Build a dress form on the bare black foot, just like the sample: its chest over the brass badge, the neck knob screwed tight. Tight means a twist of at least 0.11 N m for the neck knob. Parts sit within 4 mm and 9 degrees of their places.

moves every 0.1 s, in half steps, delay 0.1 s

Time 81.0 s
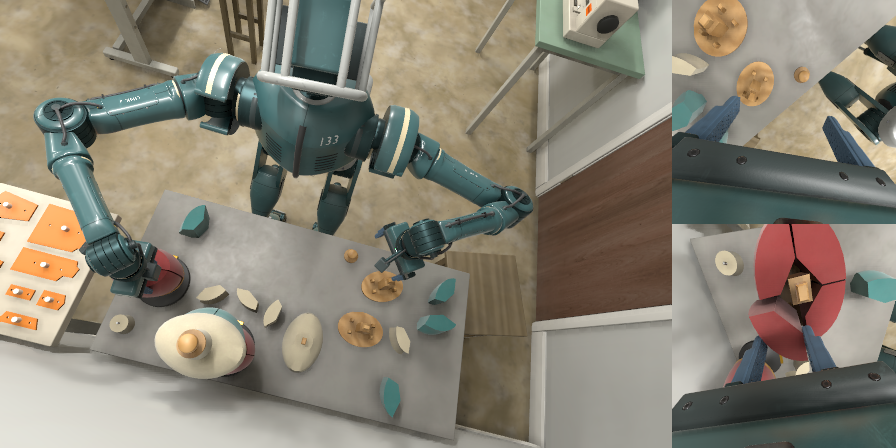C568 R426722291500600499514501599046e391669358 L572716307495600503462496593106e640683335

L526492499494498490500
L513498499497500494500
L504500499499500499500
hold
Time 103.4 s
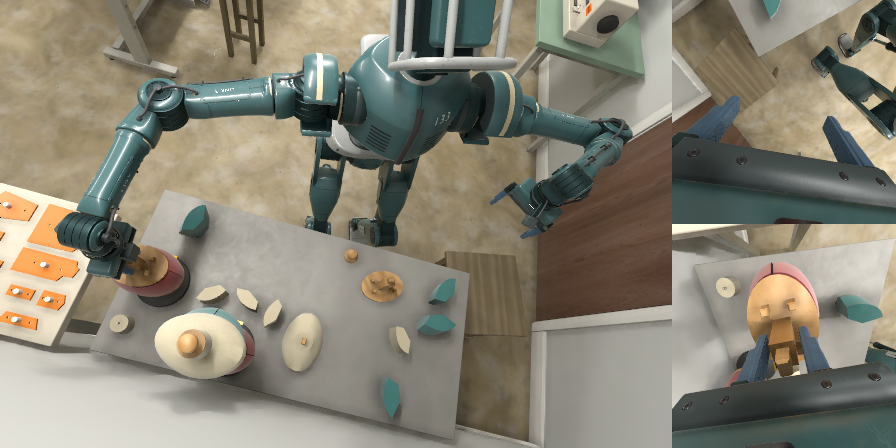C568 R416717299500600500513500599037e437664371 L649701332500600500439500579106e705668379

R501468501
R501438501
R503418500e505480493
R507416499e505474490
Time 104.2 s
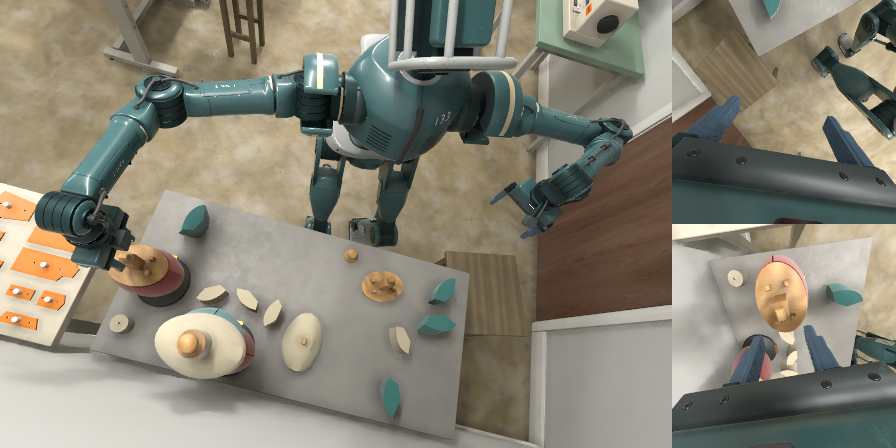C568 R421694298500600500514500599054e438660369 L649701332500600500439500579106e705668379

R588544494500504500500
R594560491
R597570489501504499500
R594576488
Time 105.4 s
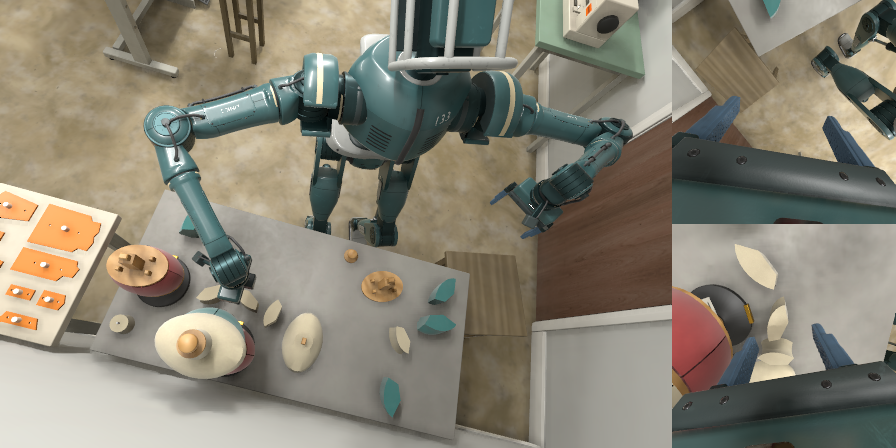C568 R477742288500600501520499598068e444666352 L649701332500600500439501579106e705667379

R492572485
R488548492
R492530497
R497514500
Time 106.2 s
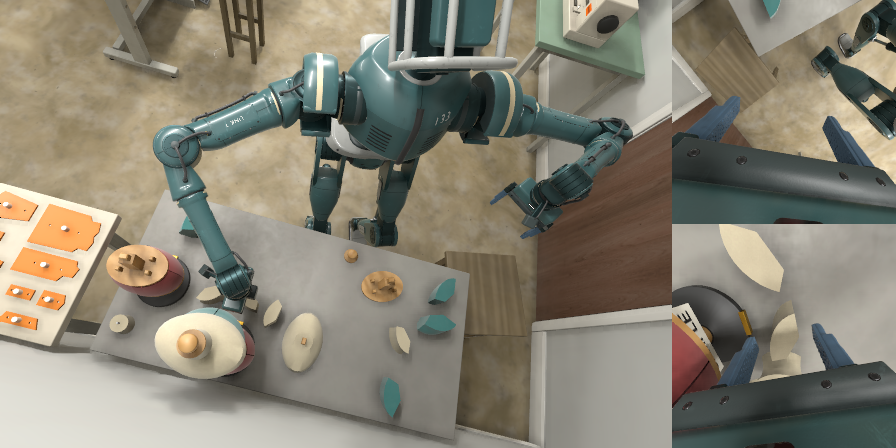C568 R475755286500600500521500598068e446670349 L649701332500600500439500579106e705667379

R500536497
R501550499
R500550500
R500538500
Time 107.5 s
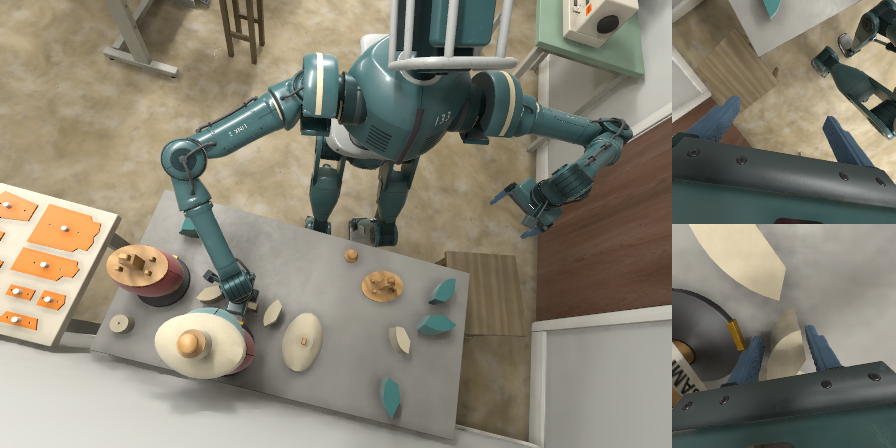C568 R476767286500600500521500598044e449675345 L649701332500600500439500579106e705667379

hold
hold
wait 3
R500486500
R499470501
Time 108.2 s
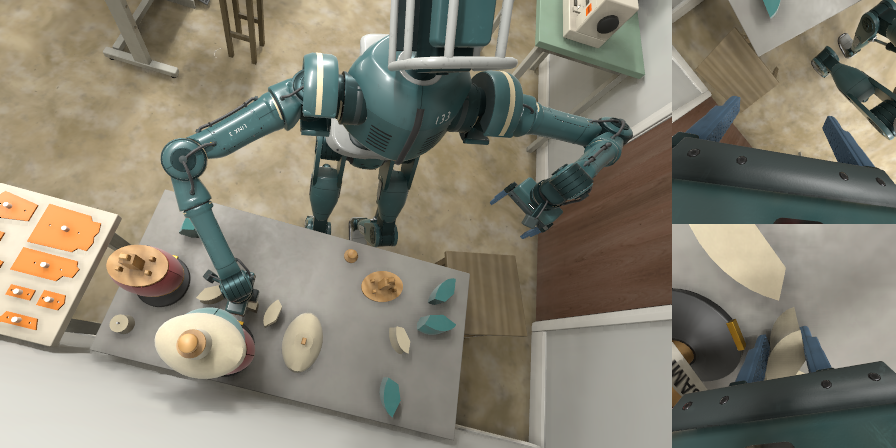C568 R476767286500600500521500598040e448675346 L649701332500600500439500579106e705667379

R498454504
R495442510e485472522
R486424518
R473410524
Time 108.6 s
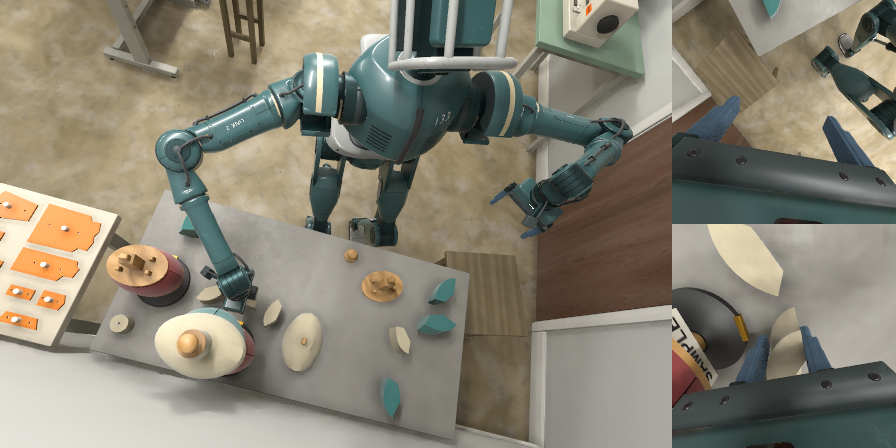C568 R475756287500600500521500598040e445669351 L649701332500600500439500579106e705667379

R452400524
R434398519
R423404504
R414408488501498499500
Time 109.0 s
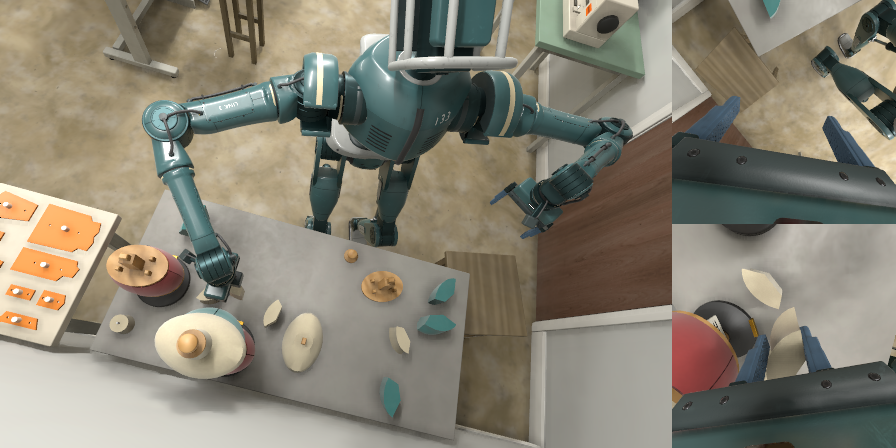C568 R463734292500600499521500598040e440665363 L649701332500600500439500579106e705667379

R411412478503496500500
R407414473501496501500
R402422472
R397432474499496501500e512476471
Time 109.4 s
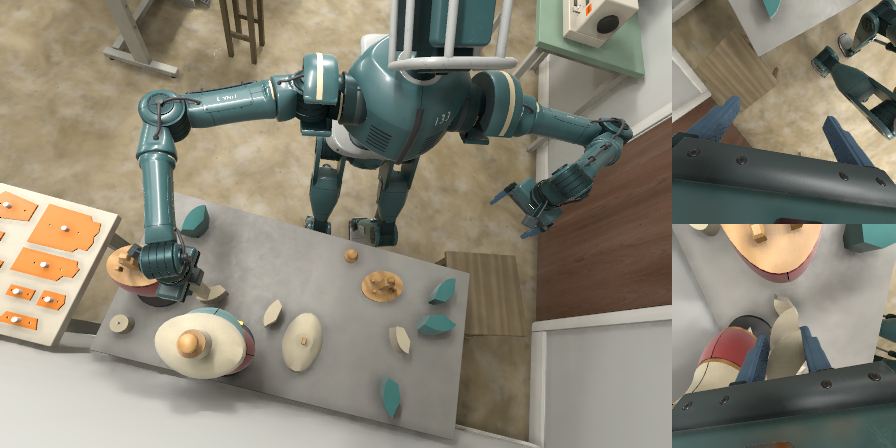C568 R444715287501600501518499598040e440662361 L649701332500600500439500579106e705667379

R392442481500494503500
R389450489500494503500
R388468506
R387484520501496501500
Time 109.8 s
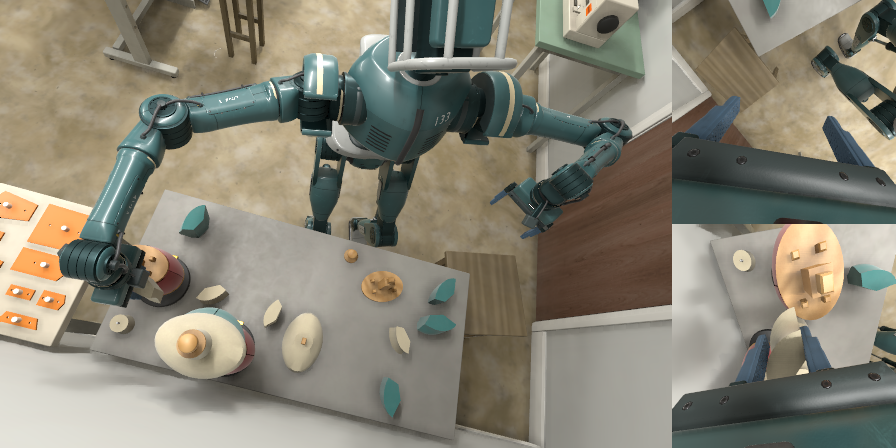C568 R420703284501600500515500599040e444657354 L649701332500600500439501579106e705668378

R403502530
R424518533500498503500
R457532533
R491538532
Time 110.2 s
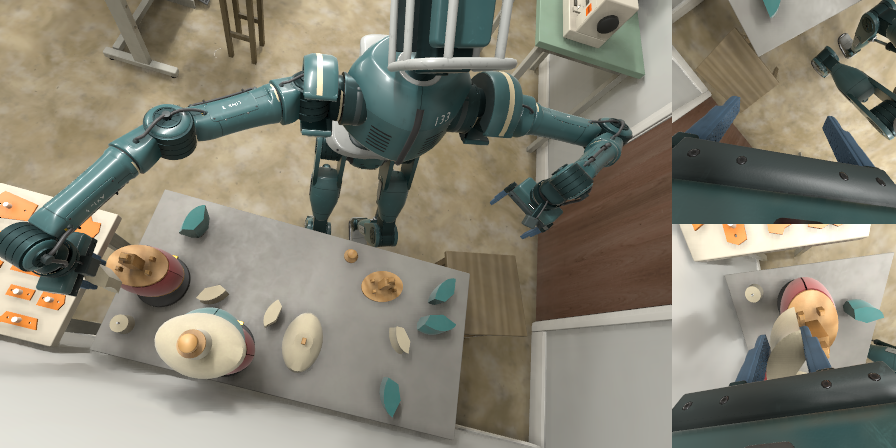C568 R402705290500600500513499599040e445659352 L649701332500600500439500579106e705668378

R509530525
R515520516
R509508508
R504502502
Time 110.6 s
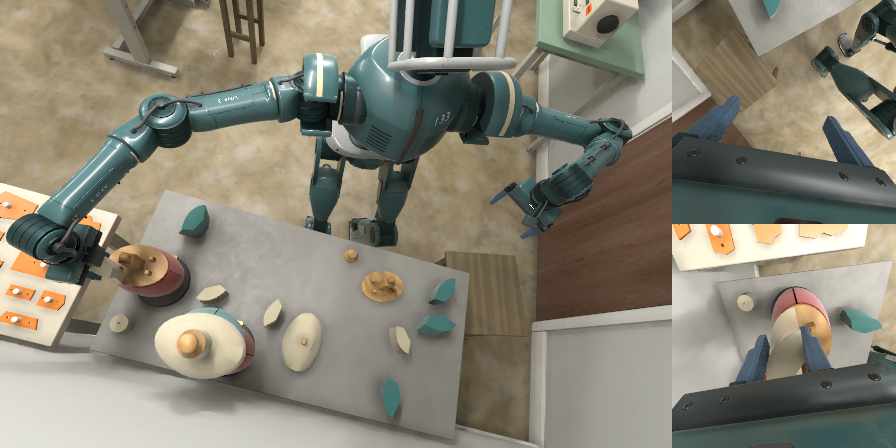C568 R403710294500600501513499599040e441661359 L649701332500600500439500579106e705668378

hold
hold
R500500500
R504500502
R507502502
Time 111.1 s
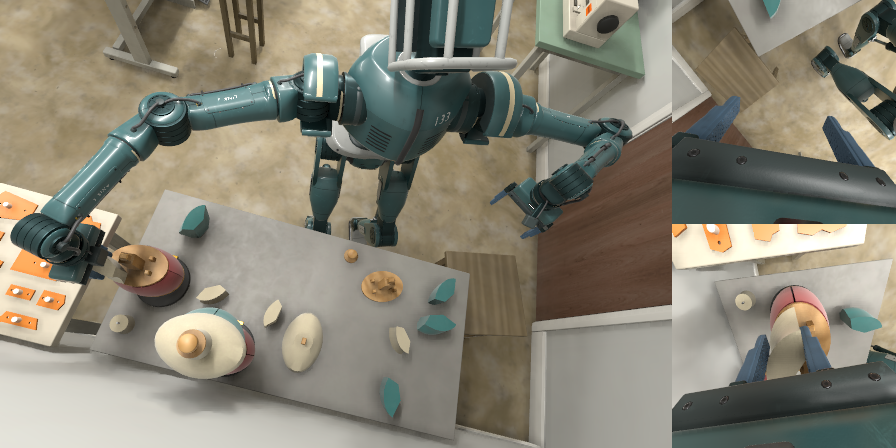C568 R404710295500600501513499599040e441661360 L649701332500600500439500579106e705668378

R504504502
R500506500
R500508500
R500510500
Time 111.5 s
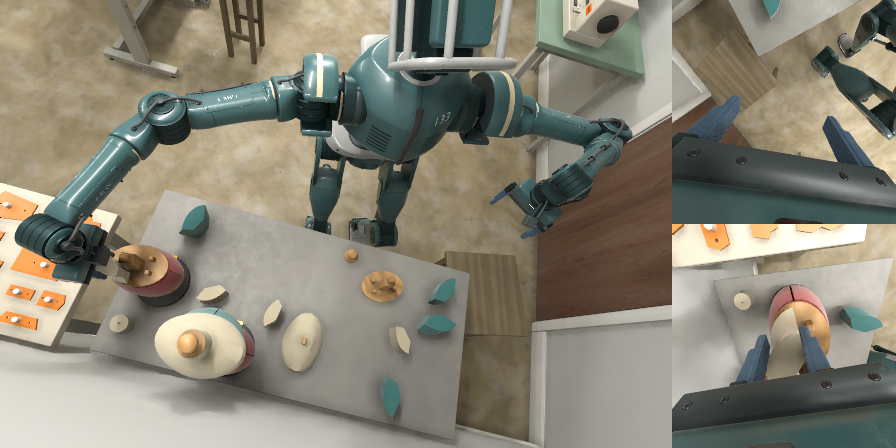C568 R404712295500600501513500599039e440661361 L649701332500600500439500579106e705668378

R500510500
R500510500
R500508500
R500508500
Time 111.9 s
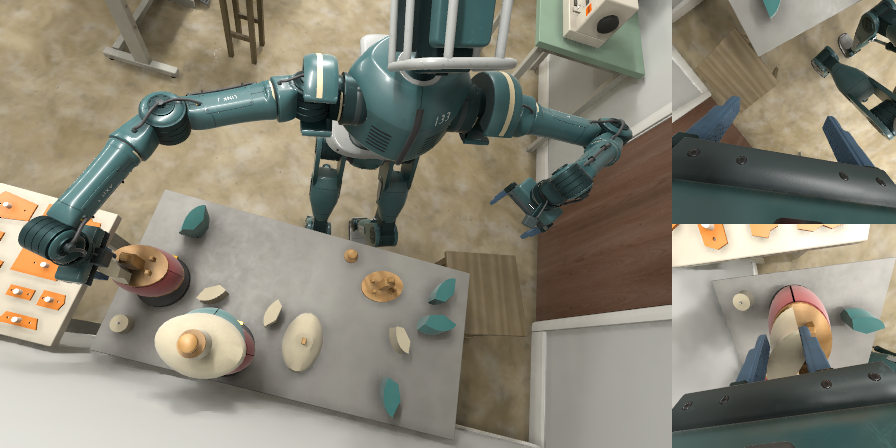C568 R404714295500600501513499599039e440662361 L649701332500600500439500579106e705668378

R500508500
R500510500
R500510500
R500508500
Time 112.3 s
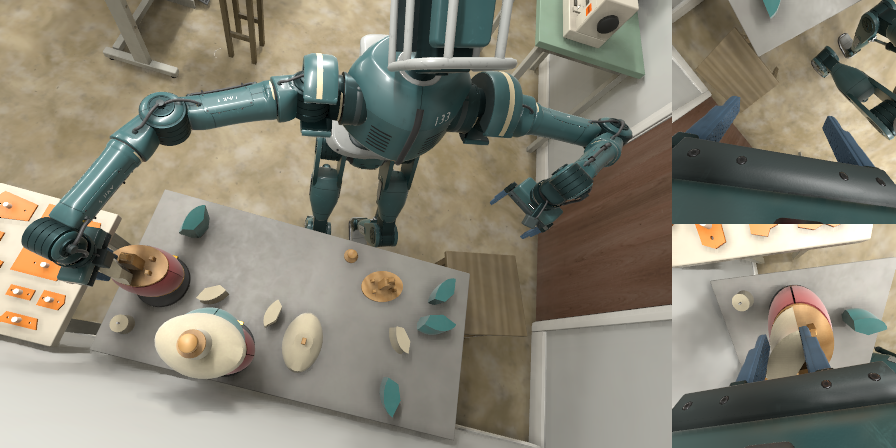C568 R404716295500600501513499599039e440663361 L649701332500600500439500579106e705668378

R500504500
R500502500500502500516
hold
hold
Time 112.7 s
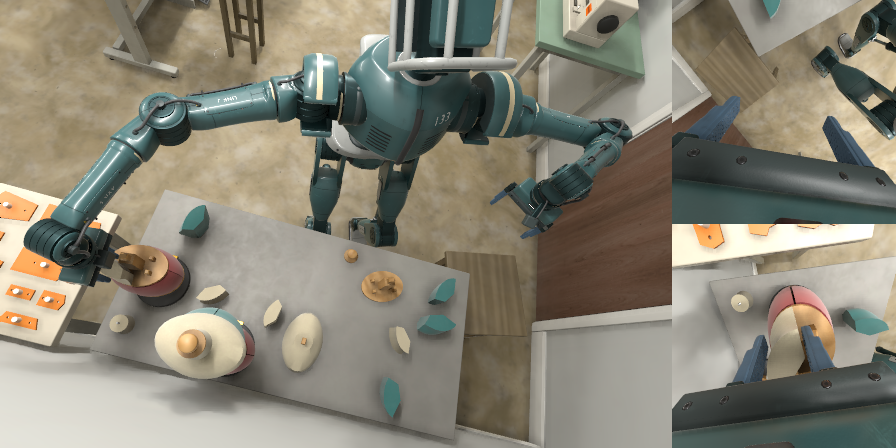C568 R404717295500600501514499599048e440663361 L649701332500600500439500579106e705668378

hold
hold
hold
R500484500
R500466500
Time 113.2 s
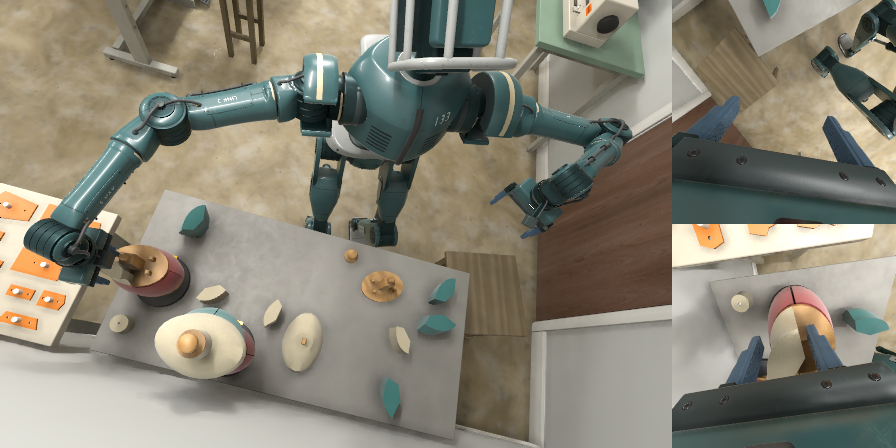C568 R404715295500600501514499599055e440662361 L649701332500600500439500579106e705668378

R501442501
R507428502501498499514
R521430503500496500500
R541444501500492500500
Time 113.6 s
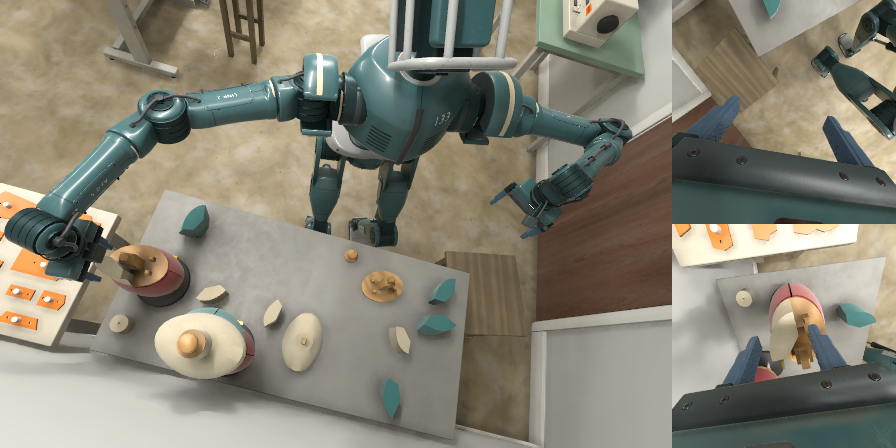C568 R406703295500600501513499599064e441660361 L649701332500600500439501579106e705668378

R569470503500488500500
R593498502500482500500
R609522502500480500500e490508533
R618540500500478497500
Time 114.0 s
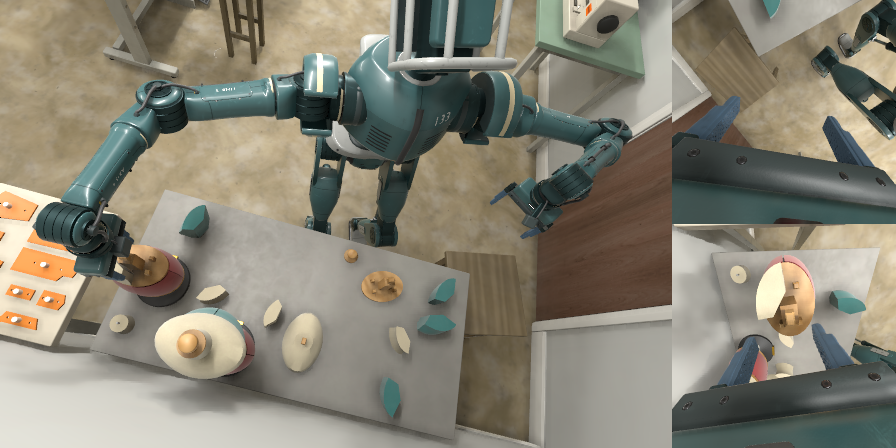C568 R425699296499600500500500600069e438660368 L649701332500600500439500579106e705668378

R618552497500476497500
R615558497501478499500
R614560492500478497500
R615560488500478497500
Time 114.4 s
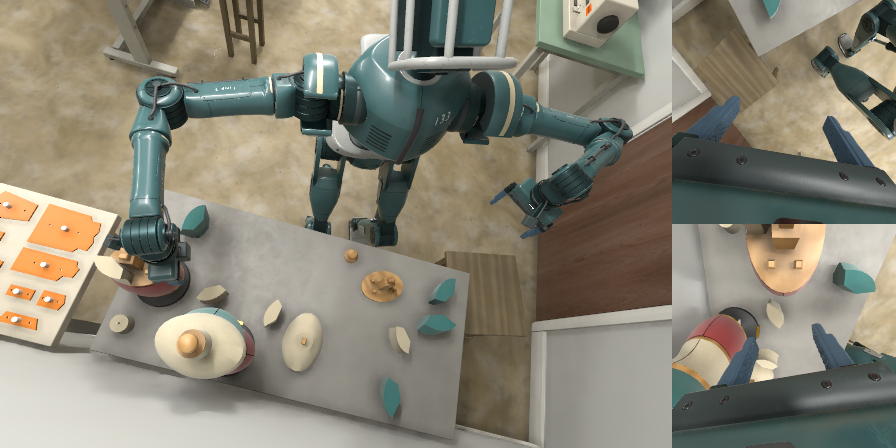C568 R450711295499600500483500599069e438662369 L649701332500600500439500579106e705667379

R616560483500478497500
R615560475499478499500e519494443
R613558464499478499500
R606554454500478500500
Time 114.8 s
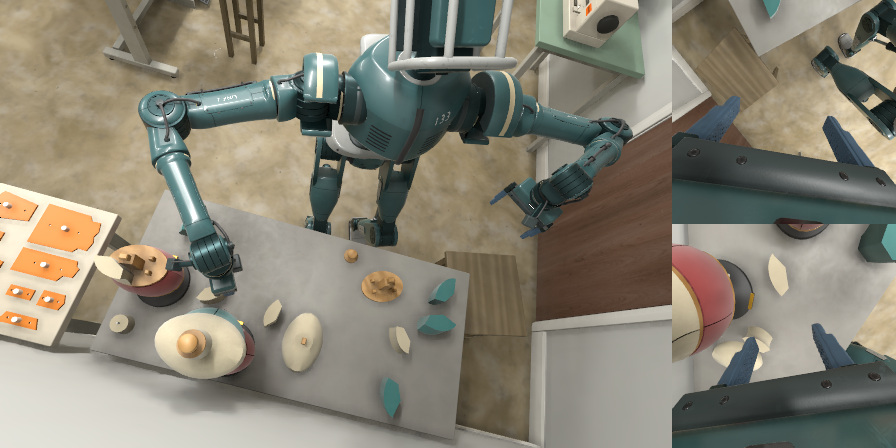C568 R475723290500600500467500595069e442662357 L649701332500600500439501579106e705668379

R598560445501480499500
R584566438500482497500
R564572440499484499500
R543576449497486500500
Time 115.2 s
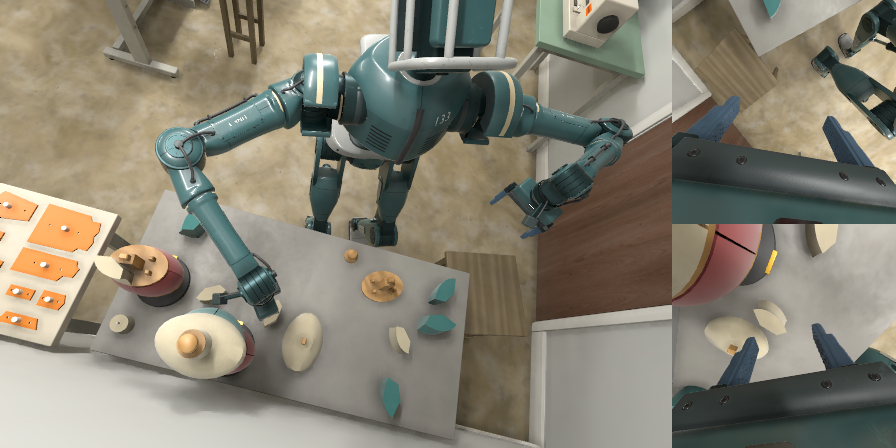C568 R494738277500600501454499589069e453665338 L649701332500600500439501579106e705668379

R516574470497492500500e529522466
R495570488499496499500
R489552497
R493534501
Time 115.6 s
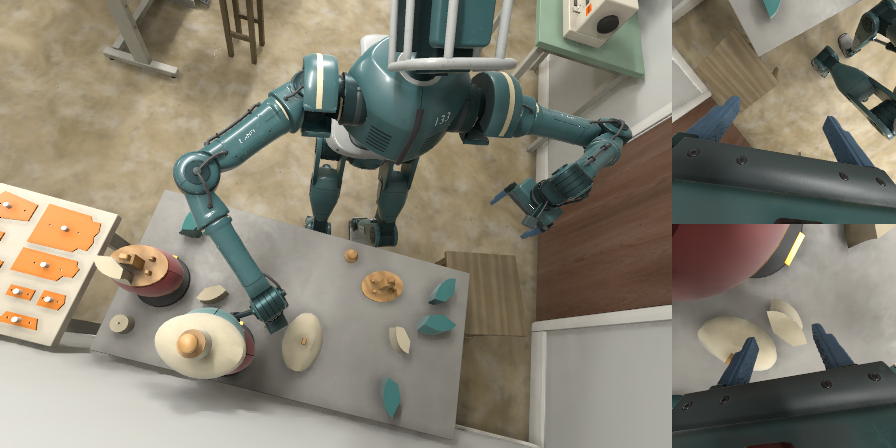C568 R495752274500600500451500587069e458670333 L649701332500600500439501579106e705668378

R497516500
R499506501
hold
hold
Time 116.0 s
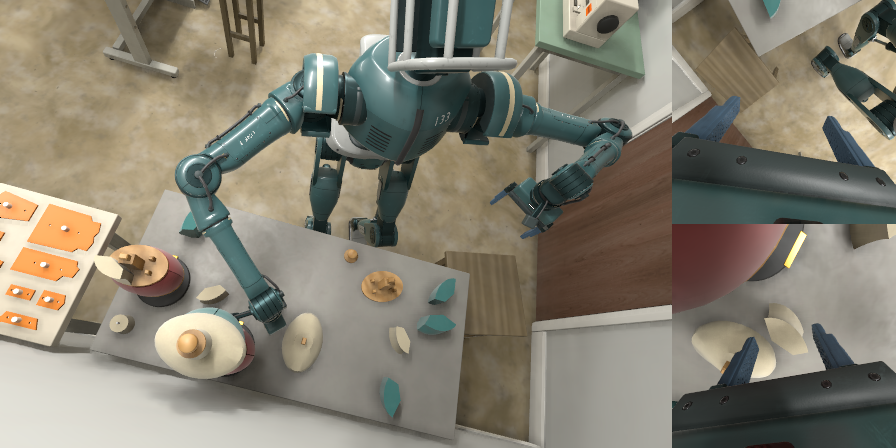C568 R495754274500600500451500587069e458671333 L649701332500600500439501579106e705668378

R499508499
R499518499
R499524499
R497524500
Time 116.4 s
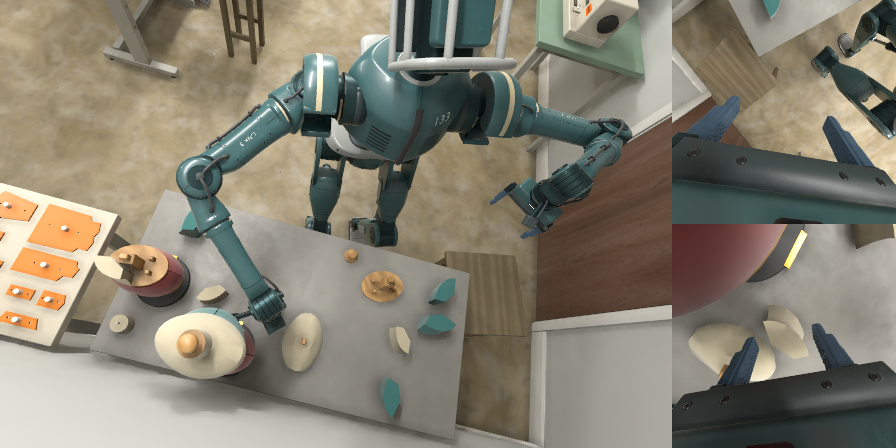C568 R494757274501600500451500587069e458672333 L649701332500600500439500579106e705668378

R499520501
R499514501
hold
hold
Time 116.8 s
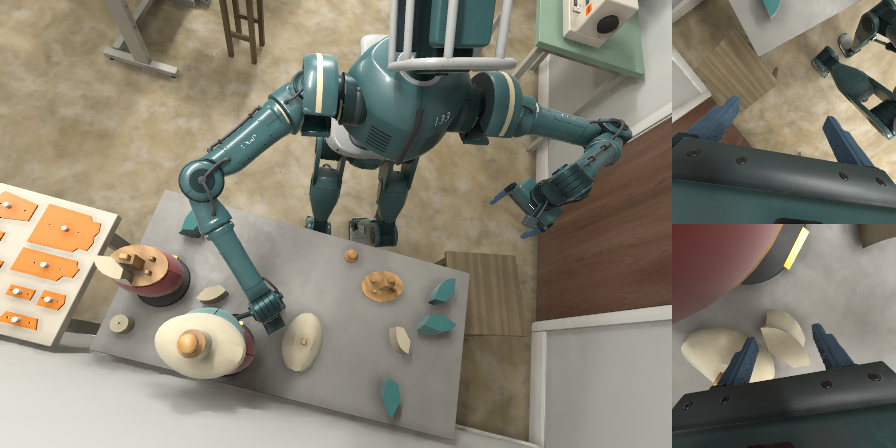C568 R494761274501600500451500587069e459674333 L649701332500600500439500579106e705668378

R500500500500500500460
R500500500500500500460
R500500500500500500462
hold
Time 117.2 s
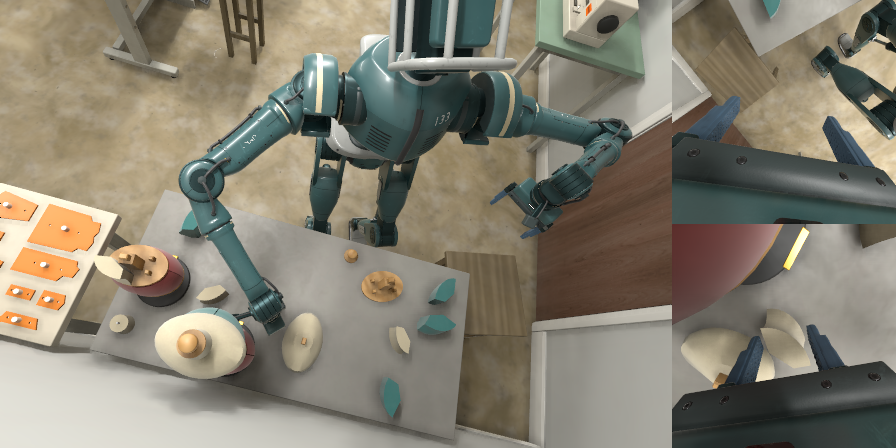C568 R494761274501600500451500587052e459674333 L649701332500600500439500579106e705668378

hold
hold
hold
hold
R501486499
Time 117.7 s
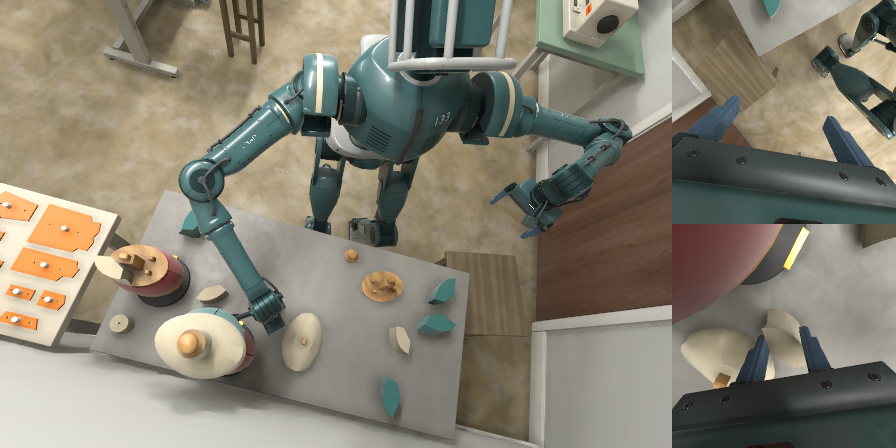C568 R494761274501600500451500587039e459674333 L649701332500600500439500579106e705668378

R504472499
R508460500
R507454507500502500500
R496436517500506500500
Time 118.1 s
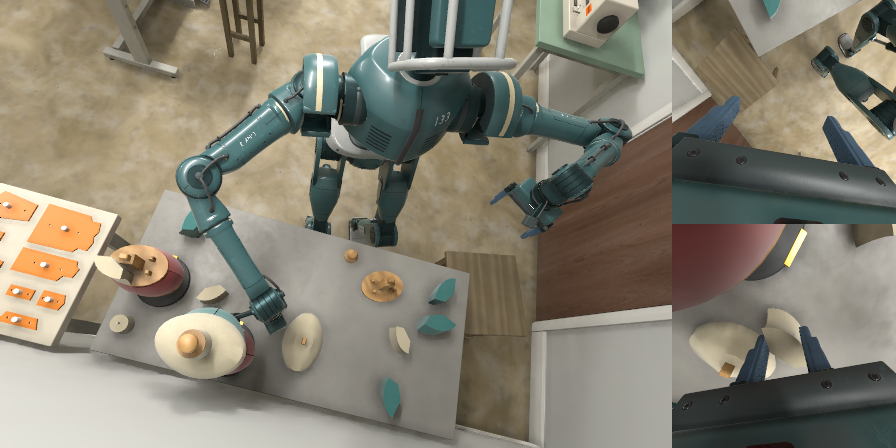C568 R495754274500600500451500587039e458672333 L649701332500600500439500579106e705668378

R480422531500508500500
R456418544500512500500
R436422554503516500500
R425422557503518500500
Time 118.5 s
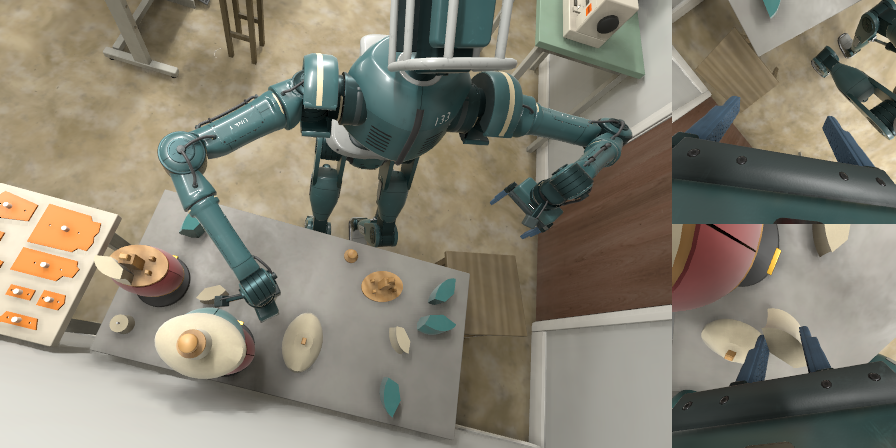C568 R487736283500600499459501591039e448664346 L649701332500600500439500579106e705668378

R419426556501518499500
R415432557501518499500
R409434557501518501500
R408436556501518501500
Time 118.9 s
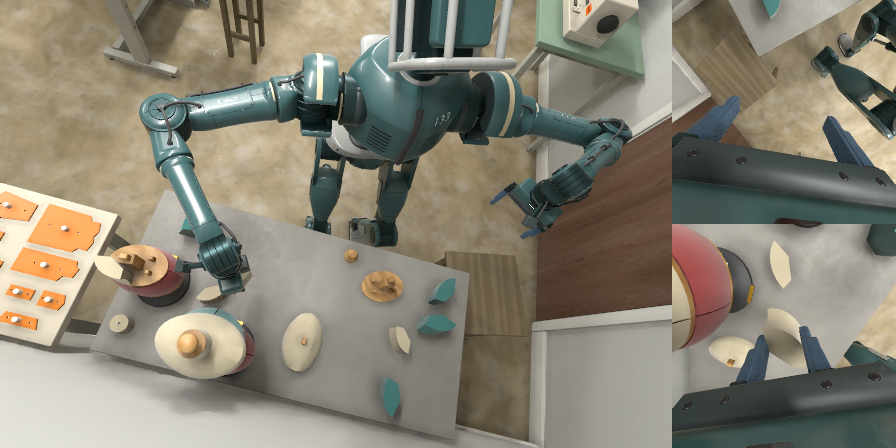C568 R468720295501600499472501596039e439663365 L649701332500600500439500579106e705668378

R406436554503518500500
R402436553503520500500
R399436550500520500500
R394442546500518500500
